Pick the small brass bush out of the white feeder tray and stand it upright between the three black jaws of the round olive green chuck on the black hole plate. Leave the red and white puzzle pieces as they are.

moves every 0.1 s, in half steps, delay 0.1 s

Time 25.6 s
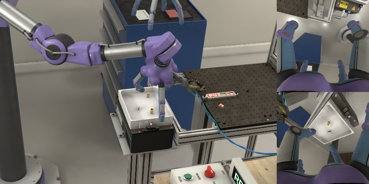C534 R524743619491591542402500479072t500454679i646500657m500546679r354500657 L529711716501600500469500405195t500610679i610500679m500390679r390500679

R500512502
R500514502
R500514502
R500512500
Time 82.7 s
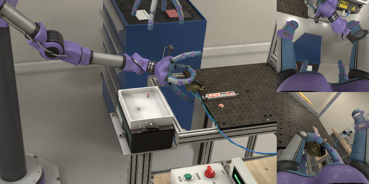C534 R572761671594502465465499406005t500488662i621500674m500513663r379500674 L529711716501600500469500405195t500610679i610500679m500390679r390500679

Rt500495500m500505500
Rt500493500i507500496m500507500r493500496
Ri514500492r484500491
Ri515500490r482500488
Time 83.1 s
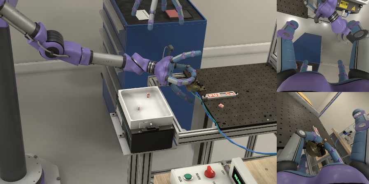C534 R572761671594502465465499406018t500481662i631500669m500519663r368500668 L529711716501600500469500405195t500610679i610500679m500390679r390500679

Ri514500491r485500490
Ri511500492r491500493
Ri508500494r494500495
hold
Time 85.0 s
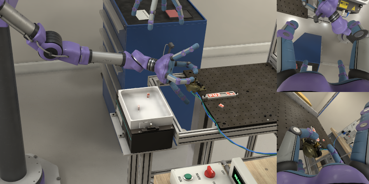C534 R571757669592503462462499408056t500462669i643500660m500538670r354500658 L528711716501600500469500405195t500610679i610500679m500390679r390500679

R486494470507516507500t500497503
R482492467509516505500t500500499
R481492467514516504500t500502498
R481496465516516504500t500503497
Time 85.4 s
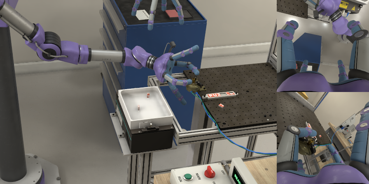C534 R567756662588509453453502412060t500460672i643500660m500539671r354500658 L529711716501600500469500405195t500610679i610500679m500390679r390500679

R482494467518514503500t500500499
R483496465520512499500t500499500
R483494461523512497500t500499501
R482494457523514497500
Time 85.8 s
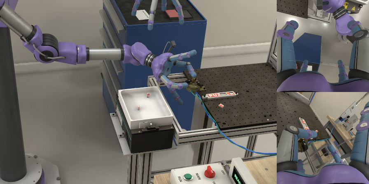C534 R563755655583517447445514418060t500460670i643500660m500539671r354500658 L528711716501600500469500405195t500610679i610500679m500390679r390500679

R480490457523512497500
R480486457525512495500
R480486459525512495500
R479488461525512495500
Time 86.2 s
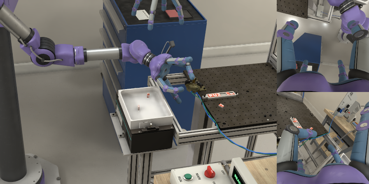C534 R559754645579524444439530427060t500460671i643500660m500539671r354500658 L528711716501600500469500405195t500610679i610500679m500390679r390500679

R479486463525512494500
R477486464525512494500
R475486466525512494500
R475486466525514495500
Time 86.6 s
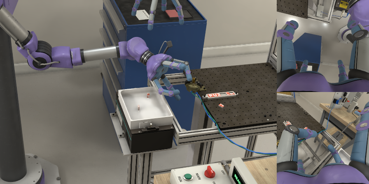C534 R553751637575533443435547441060t500460671i643500660m500539671r354500657 L529711716501600500469500405195t500610679i610500679m500390679r390500679

R475488466525514495500
R472488468523516497500
R470488469523516497500
R472488472523516497500
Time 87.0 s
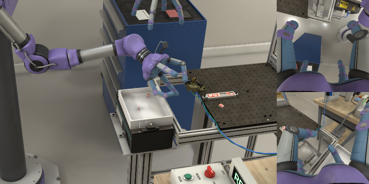C534 R548749631571540442431557455060t500460671i643500660m500539671r354500657 L528711716501600500469500405195t500610679i610500679m500390679r390500679

R471492474523518497500
R471492474525520497500
R473492474525520497500
R473490474522522499500
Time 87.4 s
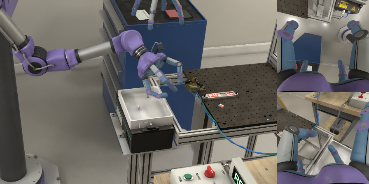C534 R542747625565548441429565475060t500460671i643500660m500539671r354500658 L529711716501600500469500405195t500610679i610500679m500390679r390500679

R473490478522524499500
R475488478523524497500
R477488477525526497500
R481488477524528499500
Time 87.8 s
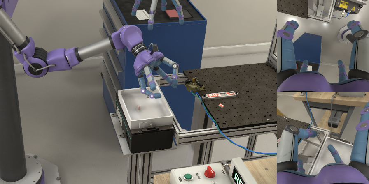C534 R536745620556557440428569499060t500460671i643500660m500539671r354500657 L529711716501600500469500405195t500610679i610500679m500390679r390500679

R481488479524528499500
R481490479524528499500
R480490481526530500500
R480492481526530502500
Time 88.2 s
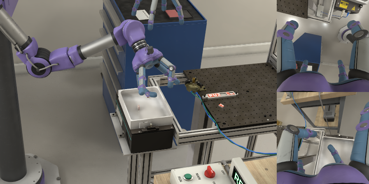C534 R531743616545567441432568526060t500460671i643500660m500539671r354500657 L528711716501600500469500405195t500610679i610500679m500390679r390500679

R480490481526528502500
R482492481524526501500
R486492486522522503500
R487496490518516505500
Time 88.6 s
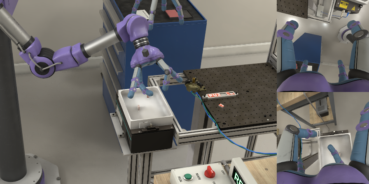C534 R527742612534577446439561550060t500460671i643500660m500539671r354500658 L529711716501600500469500405195t500610679i610500679m500390679r390500679

R491496493514512504500
R495500495510508503500
hold
hold
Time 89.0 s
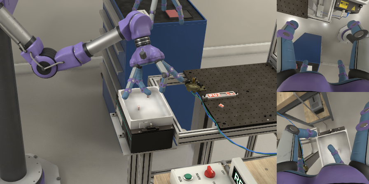C534 R525741611528583451442555560060t500460671i643500660m500539671r354500658 L529711716501600500469500405195t500610679i610500679m500390679r390500679

hold
hold
hold
hold
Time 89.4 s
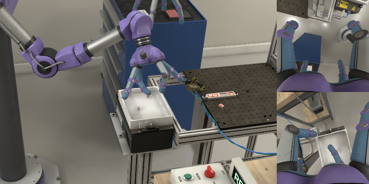C534 R525741611528583451442555560060t500460671i643500660m500539671r354500657 L529711716501600500469500405195t500610679i610500679m500390679r390500679

hold
hold
hold
hold
